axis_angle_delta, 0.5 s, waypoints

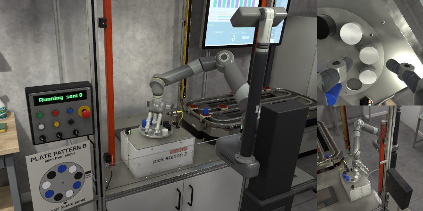R 549 309 1046, 0 0 -100, -76 65 0, 56, tips 0 -41 176, 30 125 157, 0 38 178, -30 125 157. Base. Camera -949 1052 1833, 83 -42 -36, -44 -90 3

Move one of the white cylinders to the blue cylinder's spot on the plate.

position: 0.1 0.0 -3.6; gripper: 5.6; thumb: 0.0 0.0 0.0; index: 0.0 0.0 0.0; middle: 0.0 0.0 0.0; ring: 0.0 0.0 0.0
base: 0.0 0.0 0.0
